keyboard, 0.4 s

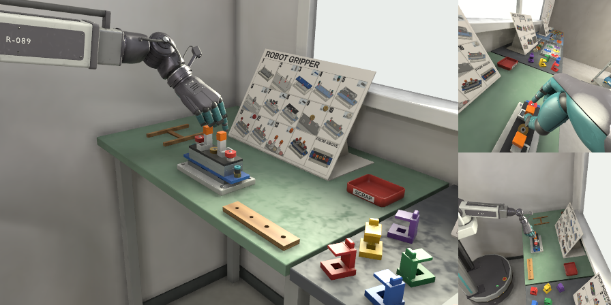R -24 378 1109, 33 91 25, 61 -1 -79, 11, tips 15 26 122, 15 69 123, 6 36 85, -8 31 77, -17 31 67. Base. Camera 529, 0 38 93, 100 0 0

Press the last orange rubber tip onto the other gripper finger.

> d1 r5 middle 0 1 1
